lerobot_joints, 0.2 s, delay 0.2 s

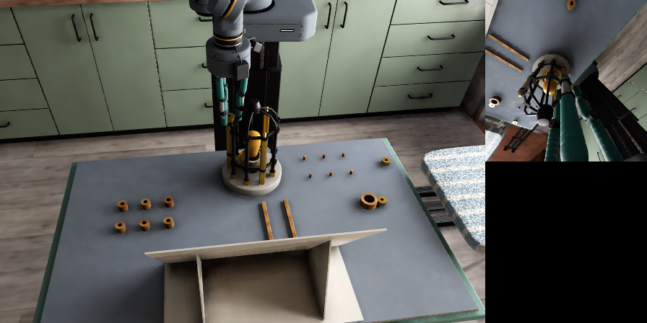R joints 46 -57 21 134 -8 28 8, 430 -63 220, 0 0 -100, -7 -100 0, 31. Torso joints 880. Base. Camera 1279 -61 863, -72 3 -69, 3 100 1
{"j1.pos": 46.3, "j2.pos": -57.3, "j3.pos": 21.3, "j4.pos": 134.2, "j5.pos": -7.6, "j6.pos": 28.2, "j7.pos": 8.2, "grip.pos": 24, "t1.pos": 880.2, "forward.pos": 0.0, "left.pos": 0.0, "turn_left.pos": 0.0}

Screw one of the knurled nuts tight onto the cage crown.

{"j1.pos": 47.8, "j2.pos": -59.2, "j3.pos": 21.6, "j4.pos": 133.5, "j5.pos": -7.5, "j6.pos": 28.5, "j7.pos": -19.5, "grip.pos": 15, "t1.pos": 880.2, "forward.pos": 0.0, "left.pos": 0.0, "turn_left.pos": 0.0}
